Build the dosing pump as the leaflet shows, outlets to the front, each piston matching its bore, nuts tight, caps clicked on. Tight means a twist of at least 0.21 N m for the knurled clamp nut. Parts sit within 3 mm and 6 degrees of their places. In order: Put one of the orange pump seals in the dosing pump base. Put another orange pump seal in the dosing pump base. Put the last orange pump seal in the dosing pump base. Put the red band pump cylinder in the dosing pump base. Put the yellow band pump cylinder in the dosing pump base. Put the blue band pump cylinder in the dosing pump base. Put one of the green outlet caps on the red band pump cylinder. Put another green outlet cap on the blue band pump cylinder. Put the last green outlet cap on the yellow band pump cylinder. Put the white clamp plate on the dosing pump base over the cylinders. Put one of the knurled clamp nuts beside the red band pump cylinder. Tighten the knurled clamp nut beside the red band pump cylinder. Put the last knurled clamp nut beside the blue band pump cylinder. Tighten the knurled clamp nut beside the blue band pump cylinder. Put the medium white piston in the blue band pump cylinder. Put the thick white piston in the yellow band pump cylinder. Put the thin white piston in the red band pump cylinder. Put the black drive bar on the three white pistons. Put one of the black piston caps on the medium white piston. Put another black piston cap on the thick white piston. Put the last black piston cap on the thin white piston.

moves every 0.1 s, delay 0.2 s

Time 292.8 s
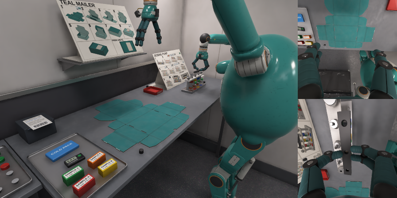C522 R593575578494600506578508438016t500481630i512514630m488514631e668521598 L500513456501600500563499578126t500575645i512426647m488426647e550466402

R492504508504499504500
R495506504502500502500
R498508501
R500509499
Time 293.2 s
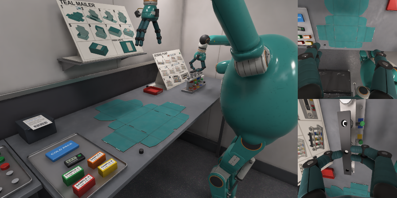C522 R588576582485598513577520439016t500481630i512514630m488514631e668522599 L500513456501600500563499578126t500575645i512426647m488426647e550466402

R501509499
R500511500
R500512500
R500508500
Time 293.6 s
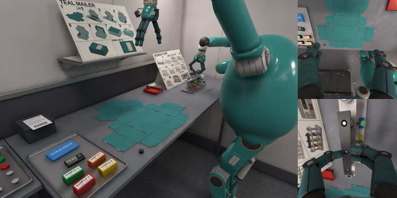C522 R588580582485598514577520439016t500481630i512514630m488514631e668524599 L500513456501600500563499578126t500575645i512426647m488426647e550466402

hold
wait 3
Rt500503499i500498499m500498499
R500500500t500500501i500499500m500499500
Rt500498500i500502500m500502500
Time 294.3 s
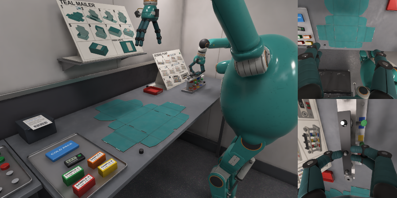C522 R588583582485598513577520439017t500481630i512514630m488514631e668525599 L500513456501600500563499578126t500575645i512426647m488426647e550466402

R500498500t500497500i500503500m500503500
R500489500t500495500i500505500m500505500
R500479500t500492500i500509500m500509500
R500475500t500495500m500508500
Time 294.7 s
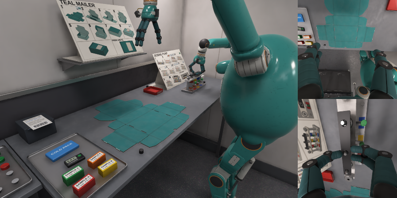C522 R588582582485598513577520439019t500479630i512516630m488516631e668525599 L500513456501600500563499578126t500575645i512426647m488426647e550467402

R500479500
R500487500
Rt500501500
hold
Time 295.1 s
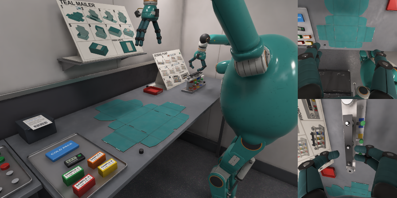C522 R588573582485598514577520439034t500473630i512524630m488524631e668521598 L500513456501600500563499578126t500575645i512426647m488426647e550466402

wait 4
R500501500
hold
hold
hold
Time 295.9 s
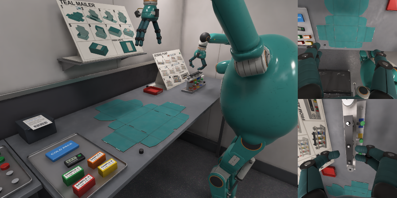C522 R588572582485598513577520439034t500474630i512525630m488525631e668521598 L500513456501600500563499578126t500575645i512426647m488426647e550466402

Rt500498502i500502502m500502502
Rt500488510i500513510m500512510
Rt500471517i500530517m500530517
Rt500461514i500538514m500538514
Rt500467507i500533507m500533507
Rt500479500i500518501
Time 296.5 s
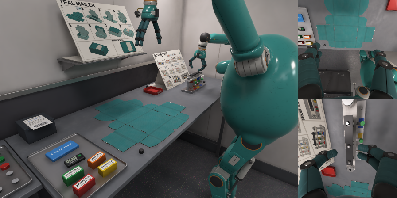C522 R588572582485598513577520439058t500462640i512537641m488537641e668521598 L500513456501600500563499578126t500575645i512426647m488426647e550466402

Rt500489498i500511499m500511499
hold
Rt500497499m500503499
R503500504499503500500t500510500i500491500m500492500
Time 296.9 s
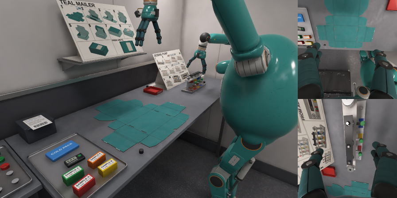C522 R588572582485598513577520439126t500428646i512570647m488571648e668521598 L500513456501600500563499578126t500575645i512426647m488426647e550466402

R510500512498508499500t500513500i500488500m500488500
R517500520497513499500i500489499
R521500524497517499500t500508499i500490499m500491499
R523499525496519498500t500506499i500489499m500490499
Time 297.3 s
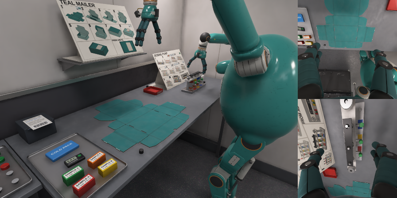C522 R590572585486598513574519435115t500434646i512565648m488566648e670520598 L500513456501600500563499578126t500575645i512426647m488426647e550466402

R523499526496519498500t500506500i500488500m500490500
R524500526496518498500t500506500i500488500m500489500
R524500527496518498500t500507500i500487500m500488500
R523500527497518498500t500507500i500488500m500489500e517491496
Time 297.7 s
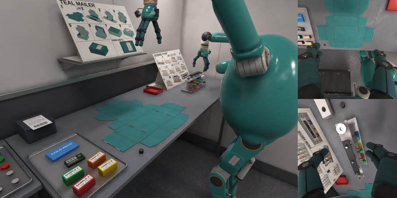C522 R600572595492599510554513417093t500443645i512552646m488554647e679519598 L500513456501600500563499578126t500575645i512426647m488426647e550466402

R523500526497518499500t500508500i500488500m500489500
R521501524496519499500t500508500i500488500m500488500
R519505522496519498500t500509500i500488500m500488500
R517511520497516498500t500509500i500488500m500488500
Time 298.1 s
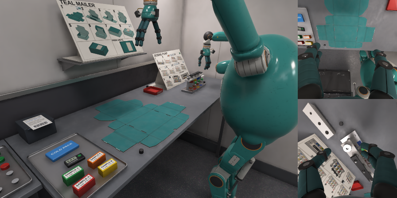C522 R610572607496600506529507405072t500451645i512538646m488541647e687515596 L500513456501600500563499578126t500575645i512426647m488426647e550467402

R516519518498513499500t500511500i500495500m500489500
R513528514498508499500t500512500i500495500m500494500
R508537509t500512500m500495500
R504540504500501500500t500502500i500499500m500498500
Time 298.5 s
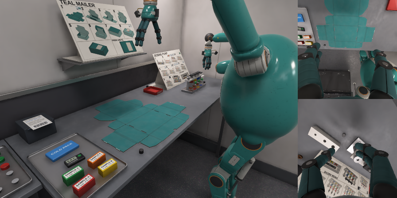C522 R618577616499600501505501400048t500462646i512526646m488528647e691516595 L500513456501600500563499578126t500575645i512426647m488426647e550467402

R501536501t500503499i500495499m500495499
R500524500t500504500i500499500m500499500
R500511500t500503500i500499500m500498500
Rt500506499i500498499m500497499
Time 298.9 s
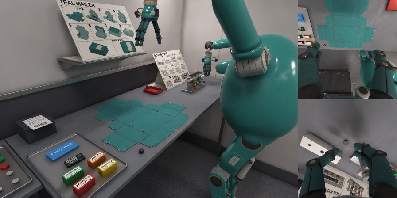C522 R620593618500600500502500400036t500470645i512523646m488523647e691522596 L500513456501600500563499578126t500575645i512426647m488426647e550467402

Rt500501500i500501500m500501500
Rt500503499i500498499m500499499
Rt500501501i500502501m500502501
hold
hold
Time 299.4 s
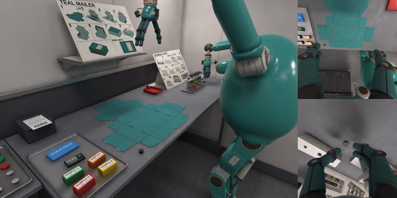C522 R620596618500600500502500400029t500476645i512522646m488522646e690523596 L500513456501600500563499578126t500575645i512426647m488426647e550467402

Rm500501500
R499504502
R498512505
R498519505
R499521503
R499519501
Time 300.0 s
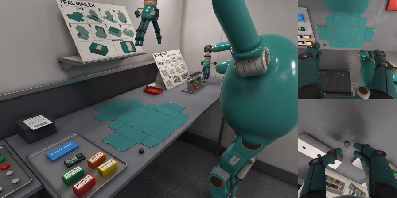C522 R620598619500600500502500400030t500476646i512523647m488523647e690524596 L500513456501600500563499578126t500575645i512426647m488426647e550466402

R500516500
R500511500t500506500i500495500m500495500
R500506500
R500502500t500506500i500495500m500495500
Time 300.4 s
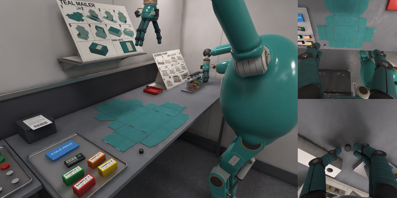C522 R619607620500600500502500400030t500476646i512523647m488523647e688528596 L500513456501600500563499578126t500575645i512426647m488426647e550466402

Rt500506500i500495500m500494500
Rt500506500i500495500m500495500
Rt500506500i500495500m500494500
Rt500506500i500495500m500494500
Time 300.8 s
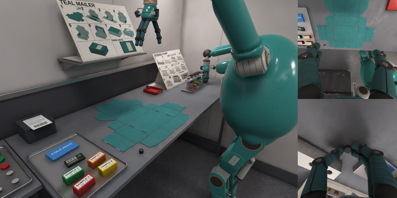C522 R619608620500600500502500400016t500484646i512517647m488517647e688529596 L500513456501600500563499578126t500575645i512426647m488426647e550466402

Rt500501500i500499500m500494500
Rt500505498i500496499m500497499
Rt500512494i500491496m500492496
Rt500519491i500486494m500488494
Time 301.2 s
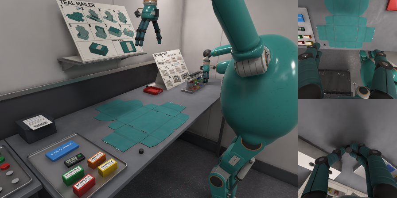C522 R619608620500600500502500400010t500487647i512515647m488512648e688529596 L500513456501600500563499578126t500575645i512426647m488426647e550466402

R500494500t500514493i500488495m500491495
R500484500t500514494m500491496
R500476500
R500473500i500488495
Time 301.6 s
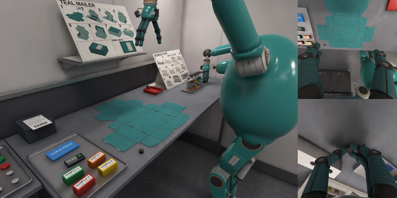C522 R619606620500600500502500400006t500489645i512514647m488511646e688528596 L500513456501600500563499578126t500575645i512426647m488426647e550467402

R499473499
R499474499500500499500
R498474498t500515493i500487495m500490496
R496474495i500486495m500489496
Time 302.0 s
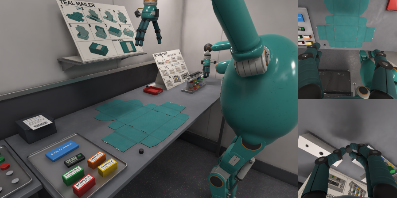C522 R619594620500600500502500400006t500489645i512514647m488511646e689524596 L500513456501600500563499578126t500575645i512426647m488426647e550466402

R494475492500498500500t500516493
R492477490500495500500t500516492i500486494
R487478487500491500500i500485494
R482479481499486500500t500516492m500488495
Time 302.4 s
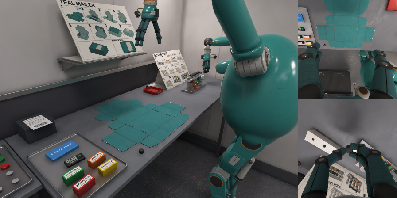C522 R617583617500600500504500400006t500489645i512514647m488511646e689520596 L500513456501600500563499578126t500575645i512426647m488426647e550466402

R479481476499483500500e485495503
R476482474500482500500t500517492i500484493
R474484472500483500500m500487495
R474484471500483500500i500483493
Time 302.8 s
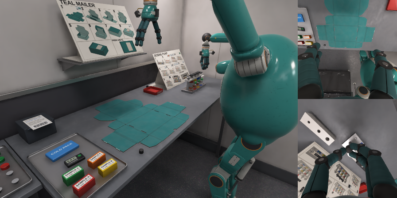C522 R609574609500600500525500403006t500490645i512514647m488511646e685518597 L500513456501600500563499578126t500575645i512426647m488426647e550467402

R477486474500484500500t500518491i500483492m500489495
R482489480499488500500i500482492
R489493487499493500500
R495497494500497500500
